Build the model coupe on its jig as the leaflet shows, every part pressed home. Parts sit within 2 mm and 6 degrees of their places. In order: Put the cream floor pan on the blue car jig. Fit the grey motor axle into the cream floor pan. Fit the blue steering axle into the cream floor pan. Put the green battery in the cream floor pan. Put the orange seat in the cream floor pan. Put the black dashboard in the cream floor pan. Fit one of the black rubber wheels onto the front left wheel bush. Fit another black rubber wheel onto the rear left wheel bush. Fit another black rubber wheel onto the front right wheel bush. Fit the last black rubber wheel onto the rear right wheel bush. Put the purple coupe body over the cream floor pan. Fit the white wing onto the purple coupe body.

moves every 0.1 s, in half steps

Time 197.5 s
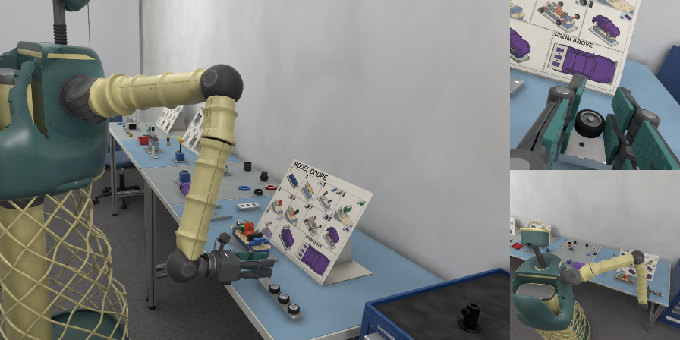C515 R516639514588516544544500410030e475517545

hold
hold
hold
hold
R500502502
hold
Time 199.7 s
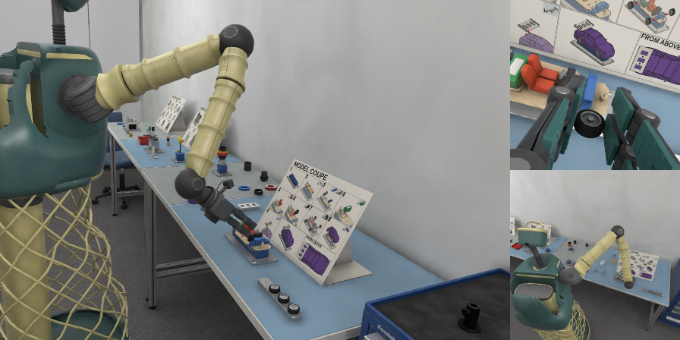C515 R501626553568565533544499410030e483490601

R500508510498500509500
R509512494
hold
hold
hold
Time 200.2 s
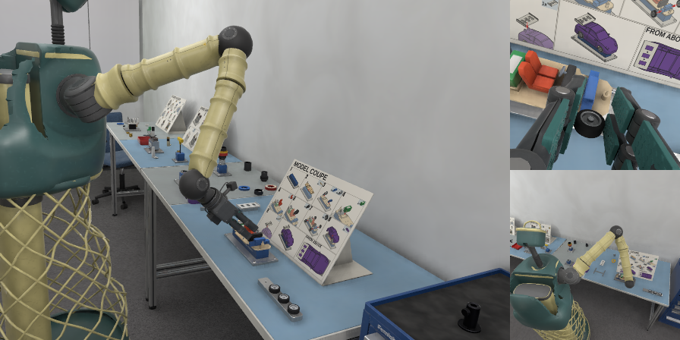C515 R503629552566567534545501410030e483492602

hold
hold
hold
R499492515495500505500
R511494514493500514500
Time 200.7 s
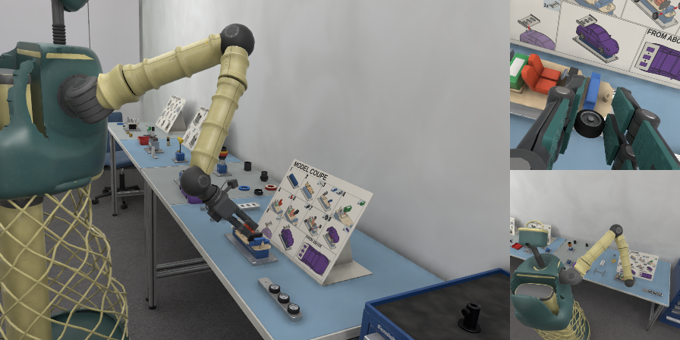C515 R503627554564570532545500410030e482489607

R522496515489500521500
R528498516486500526500
R532498515486500528500
R536500512486500530500
R537504508485500530500
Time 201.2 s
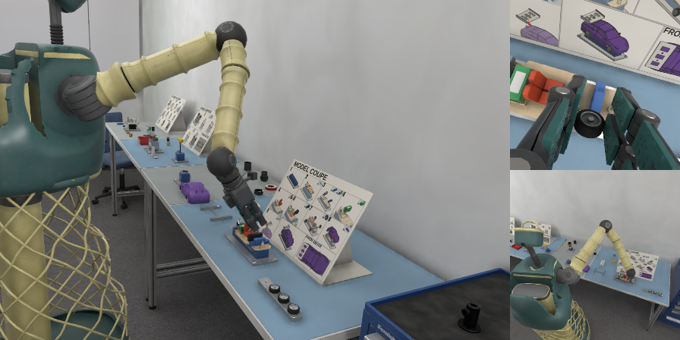C515 R510625560544587522545500411030e480488626

R540506505485500530500
R537502510486500530500
R531494517486500528500
R525492521484500526500
R527494520484500526500
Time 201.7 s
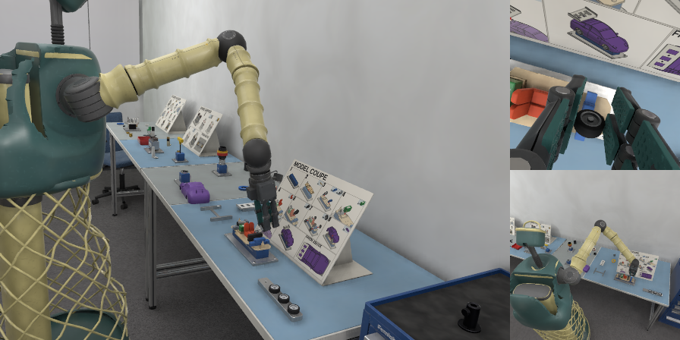C515 R520626562518598509545500411030e478493645

R529502520484500528500
R530512515486502528500
R531518511488502527500
R529518512488500527500
R524516515489500523500
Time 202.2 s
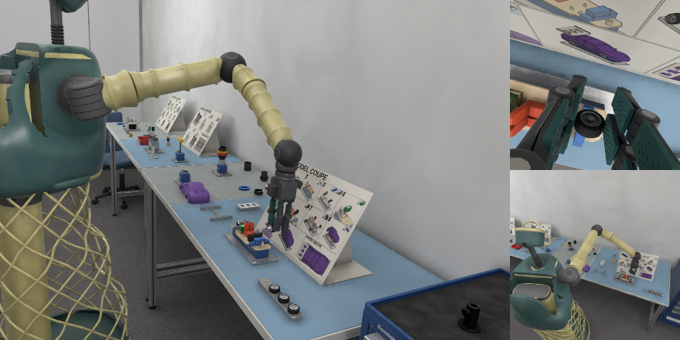C515 R528629566494600497544501410030e479512659

R516520515490500517500
R506528507e507536503
R500532500
R497522497
R498508500500500500500
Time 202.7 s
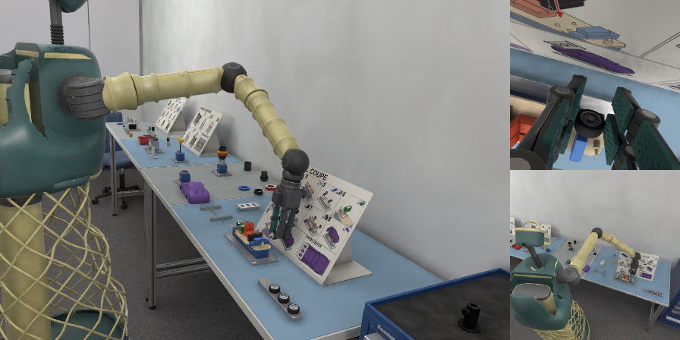C515 R530636567486599493544500410030e480521660

hold
hold
hold
hold
hold
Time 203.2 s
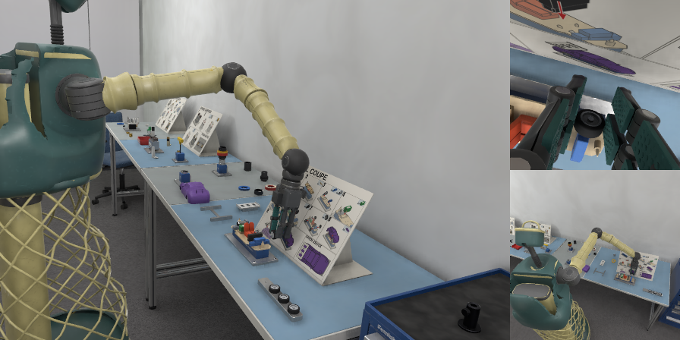C515 R530636568486599493544500410030e480522661

hold
hold
hold
hold
hold
R500496498
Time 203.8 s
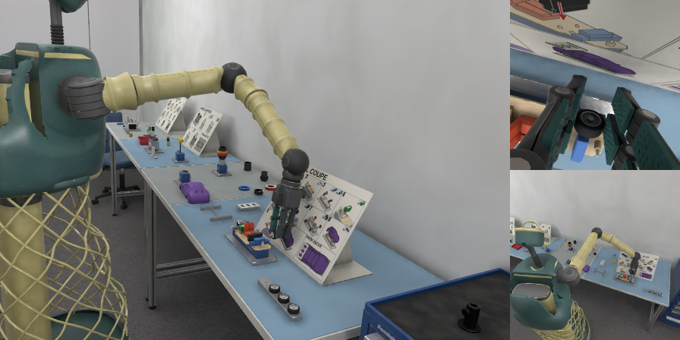C515 R530636568486599493544500410030e480521661

hold
hold
hold
R500500500
R500504500
R499510502500500502500
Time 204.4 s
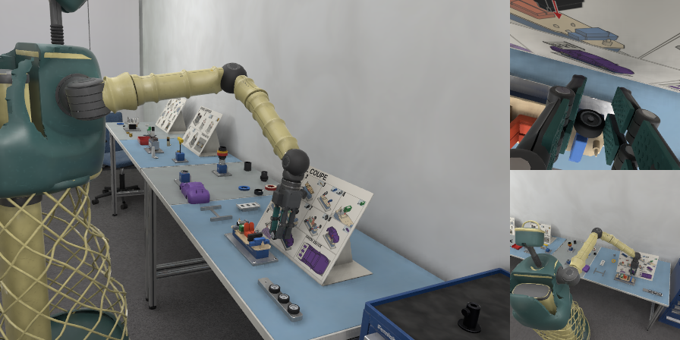C515 R531636567486599493544500410030e481522660

R499512502
R500510500
R500508500
R500508500
R500510500
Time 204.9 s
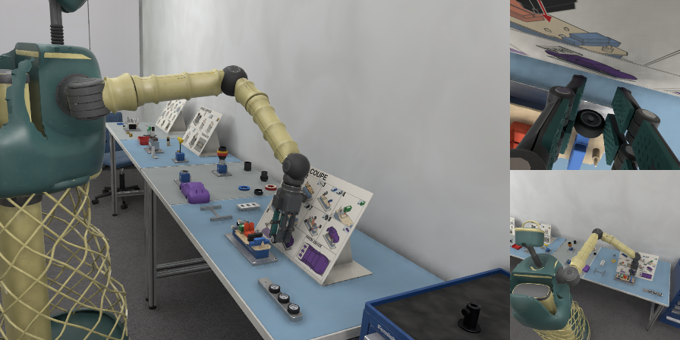C515 R531640567485599493544500410030e481524660

R500508500
R499506502
hold
R498500500
hold
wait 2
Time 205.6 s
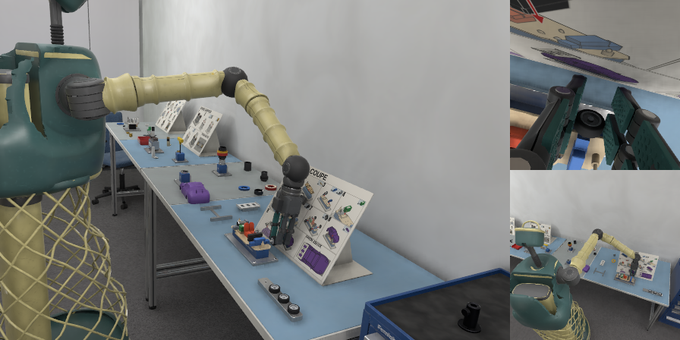C515 R531641567485599493544500410030e482525659

hold
R497498503
R496498501
hold
R496498499
hold
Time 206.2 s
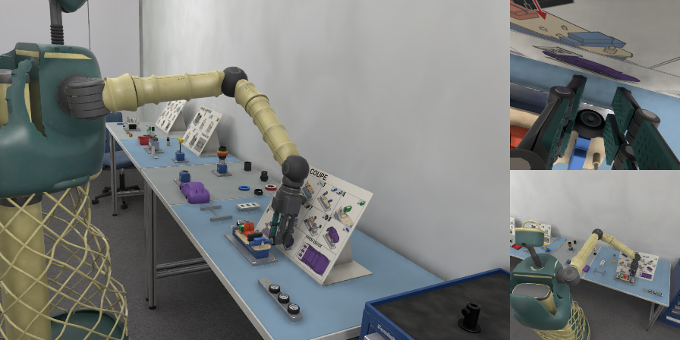C515 R530641567485599493544500410030e482525660

R496498501
R496498501
R496498499
R495498497
R495498497
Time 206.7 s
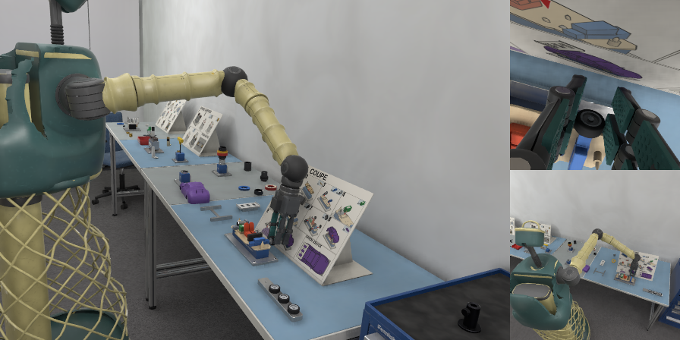C515 R529641567485599493544500410030e481525660

R494500499
R494500499
R494498499
R494500499
R494500499
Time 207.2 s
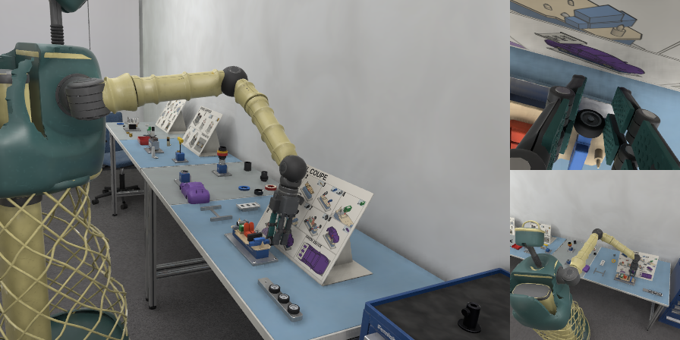C515 R528641567485599493544500410030e481525660

R494498499
R494498499
R494500499
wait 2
R494500499
R493498497
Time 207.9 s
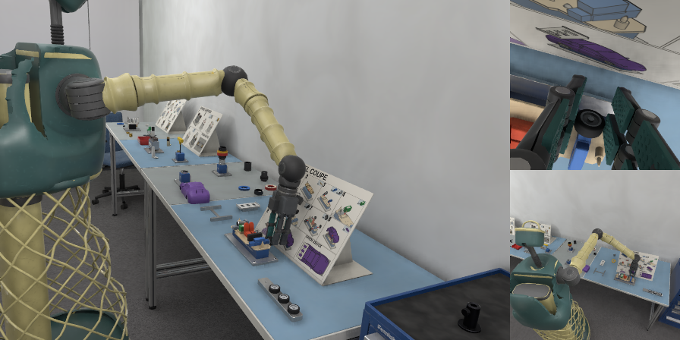C515 R528641566485599493545500410030e481524660

R491498496
hold
hold
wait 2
R496500499
R500500500
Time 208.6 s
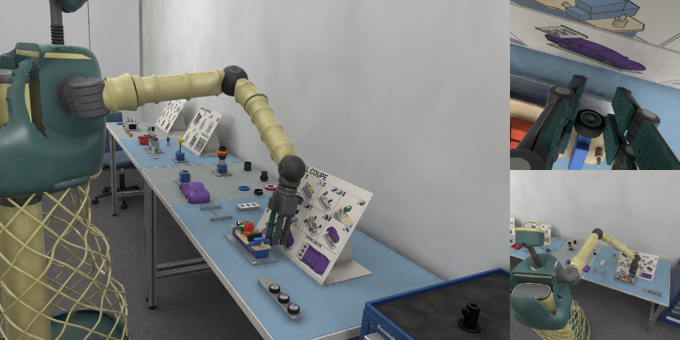C515 R528641566485599493544500410030e481524659

R503500503
R505500505
hold
R502500501500500500500
hold
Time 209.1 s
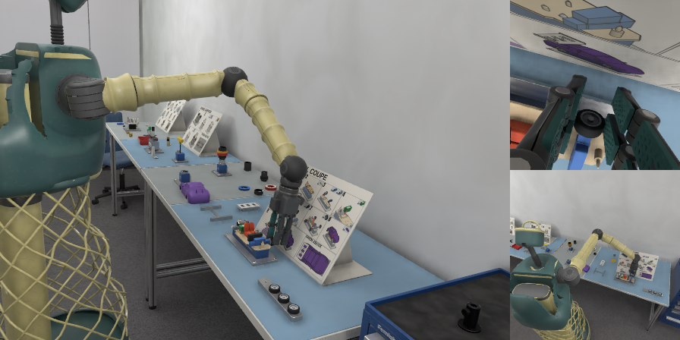C515 R529641567485599493544500410030e481525660

hold
hold
R502498501
R505498503
R503500505
R503498503
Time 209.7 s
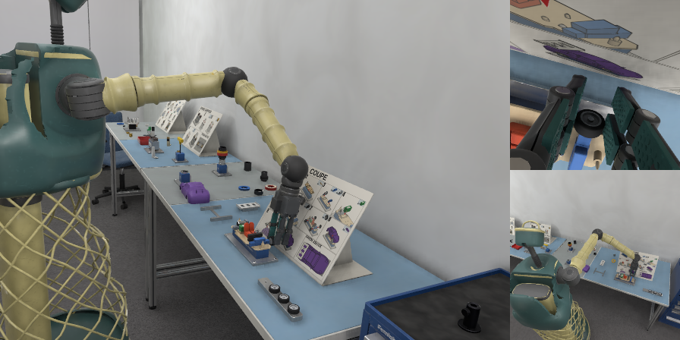C515 R529641567485599493544500410030e481526660

R503498503
hold
hold
hold
R496498499
R493498497
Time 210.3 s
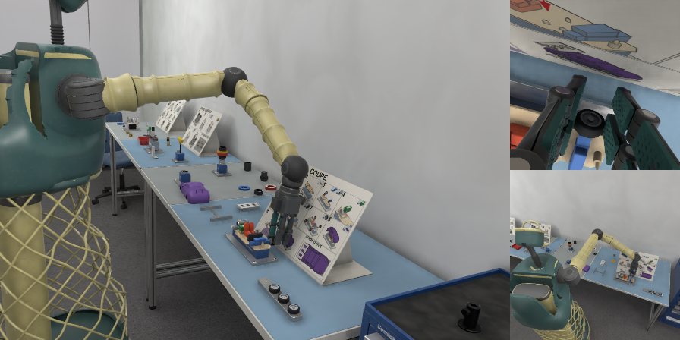C515 R529641567485599493544500410030e481526660

R493498496e501490496
R493498496
R493498497
R493498497
R496498499
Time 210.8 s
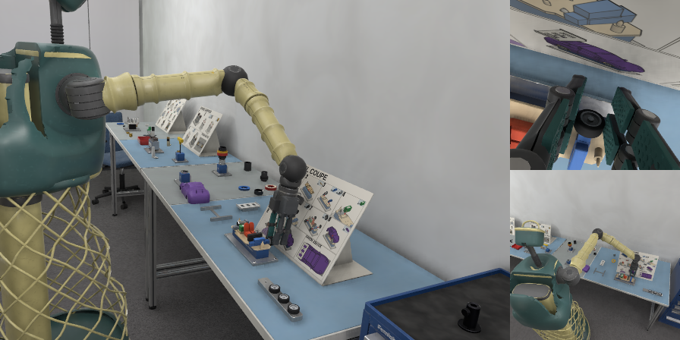C515 R528641566485599493544500410030e482524659

R495498497
R493498497
hold
hold
R493498497
R491498496
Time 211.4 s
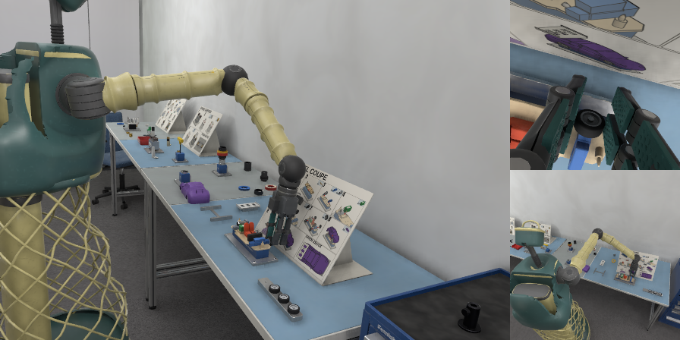C515 R528641566485599493544500410030e482524659

R486498495
hold
R485498495
hold
hold
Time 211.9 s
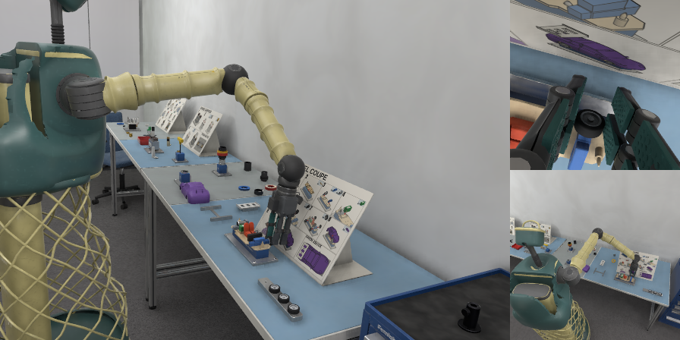C515 R528641566486599493545500410030e481523659

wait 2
R488500494
R491500496
R493500497
R495500497
R496500499
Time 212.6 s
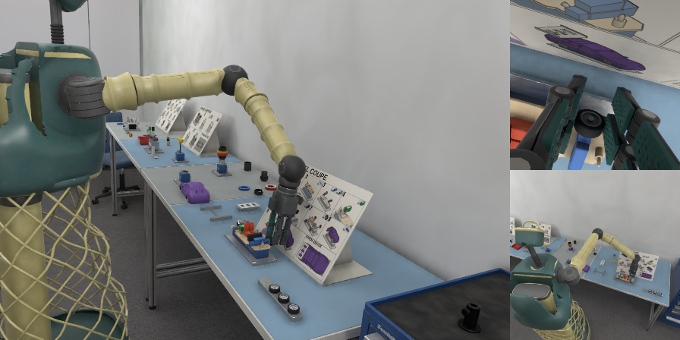C515 R528641566485599493544500410030e482524659

hold
R497500497
hold
hold
hold
hold
R498500499
R500498500
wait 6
R500498502
hold
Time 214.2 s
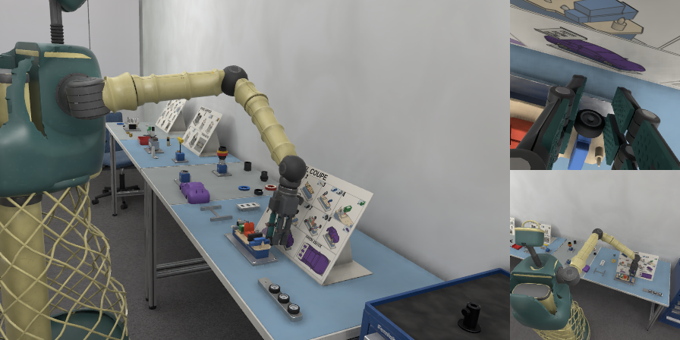C515 R528641566485599493544500410030e482524659

hold
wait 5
R498498500500500500515
R498498500500500500508
hold
R498500500
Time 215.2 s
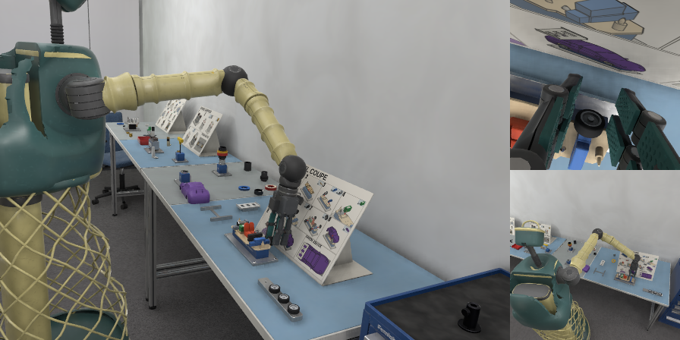C515 R528641566485599493545500410038e482524659

hold
hold
R498494500
R499486502
R500484502
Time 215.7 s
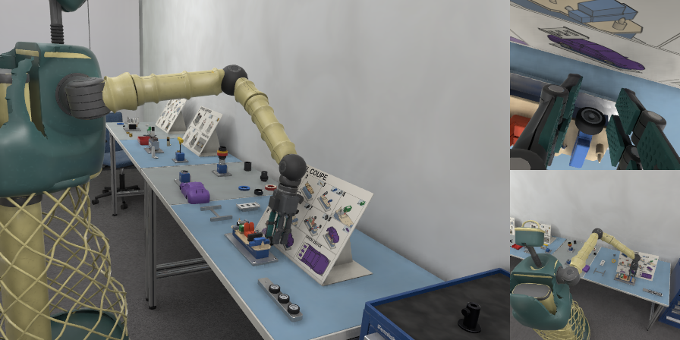C515 R528640566485599493545500410038e481524660

hold
hold
hold
R500478502
R502454501
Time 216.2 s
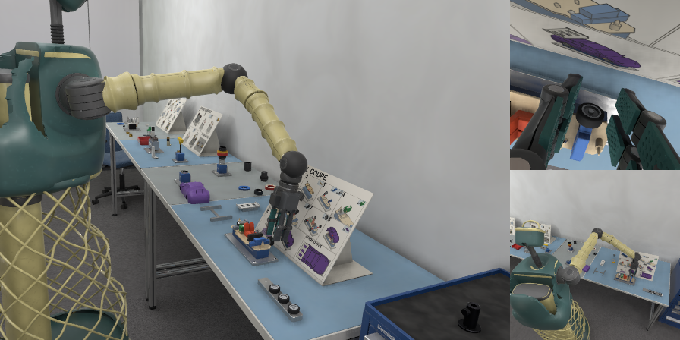C515 R528636566485599493545500410038e481522660

R502438500
R503436493501500496500
R499454478505500486500e498442474
R494478464511500479500
R491490453514500474500
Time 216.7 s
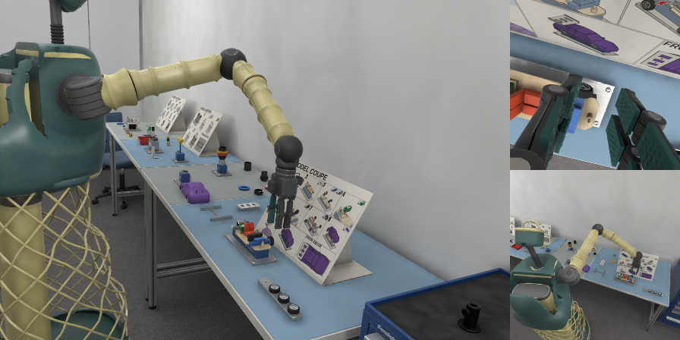C515 R528624561497600499545500410038e480509655

R491496451514500472500
R491498451514500472500
R491498451514500472500
R492498448514500472500
R492498448514500472500
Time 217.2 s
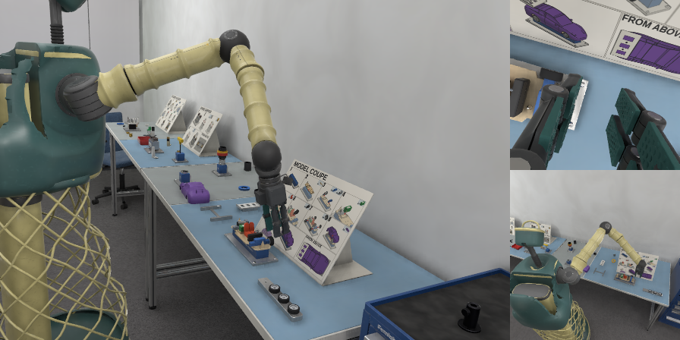C515 R526624547523596512545501411038e482494631

R490498449512500471500
R490498449512502473500
R491500451514502472500
R491502453514500472500
R491506451514500472500
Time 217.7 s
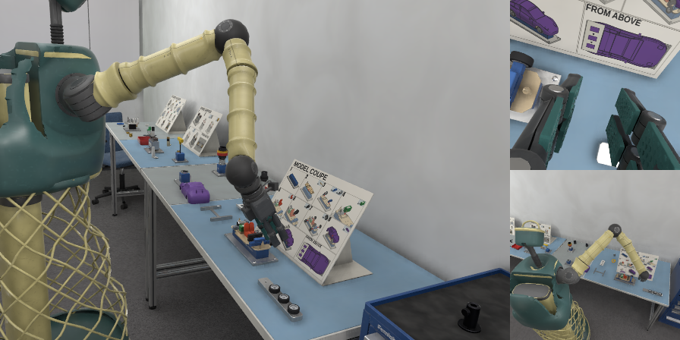C515 R524625532548585524544500410038e482488602

R488510449514500472500
R486516450514500472500
R486518450514500470500
R488522449514500470500
R489524451514500472500
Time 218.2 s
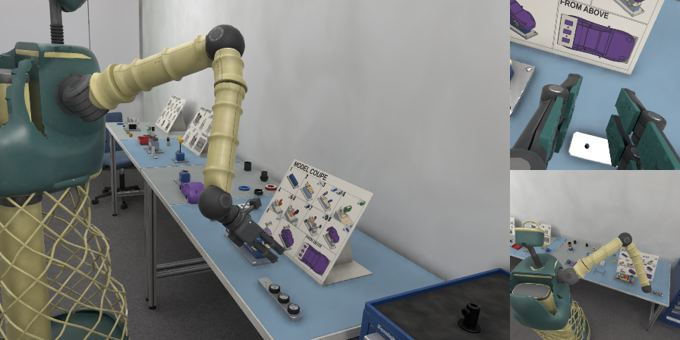C515 R521630518568565534544500410038e480494572

R485522452514500472500
R481520453514500472500
R482518451514500472500
R483516453514500472500
R484518459514500470500
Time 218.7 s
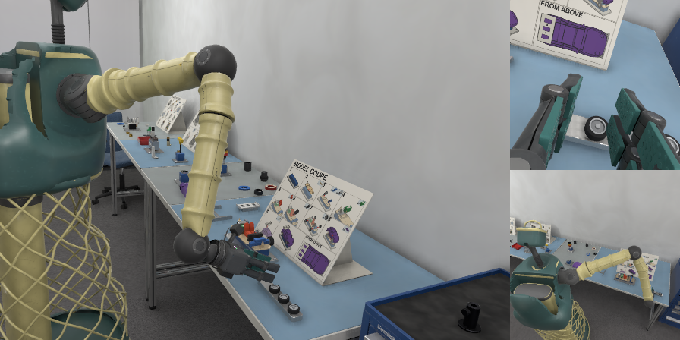C515 R518637503582540541545501411038e474507546

R489518470514502470500
R493518487513502474500
R499516504509500477500
R501510514508500480500
R497504515505500486500
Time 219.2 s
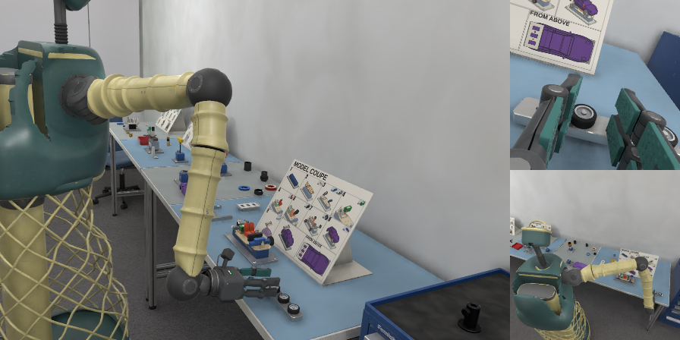C515 R519644499588518543544501410038e468519532

R493496514503500493500
hold
hold
R492490516500498498500
hold
